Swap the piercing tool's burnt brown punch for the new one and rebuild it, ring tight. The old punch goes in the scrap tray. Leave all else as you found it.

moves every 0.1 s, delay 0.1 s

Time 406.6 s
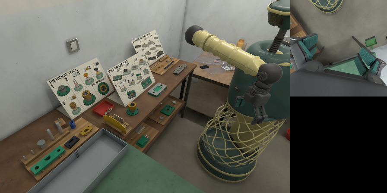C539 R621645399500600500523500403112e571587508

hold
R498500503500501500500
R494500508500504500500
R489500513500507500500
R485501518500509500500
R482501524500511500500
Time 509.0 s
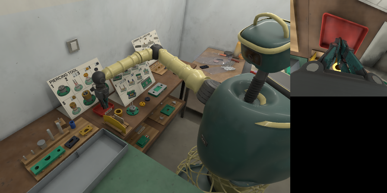C539 R425700473500600500557500582005e517633550

R500503499
hold
hold
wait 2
R500499500500500500518
hold
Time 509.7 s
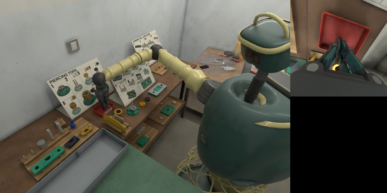C539 R425702473500600500557500582005e517633550

hold
R501500499
R501498499
R501494499
R500488499
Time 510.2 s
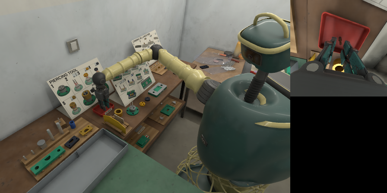C539 R425701473500600500557500582024e517633550

R500484499
R500480499
R500476499
R497472498
R493471497
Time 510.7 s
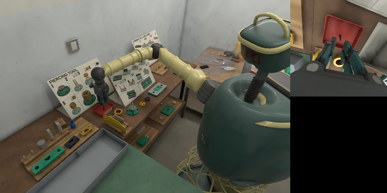C539 R424690473500600500557500582024e517630549

R487475494e490494492
R479484491
R473493489
R471496488
R471498488
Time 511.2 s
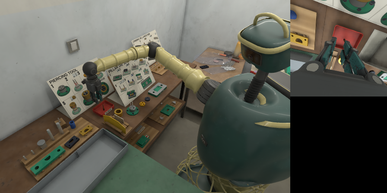C539 R413682469501600500557500582024e508626542

R471499488
R470500487
R470500487
R471499487
R471499487e479501477
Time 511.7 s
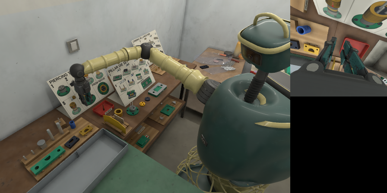C539 R396682462501600500557500582024e496623529

R472500488
R473500488
R477499489
R481499491
R485500494
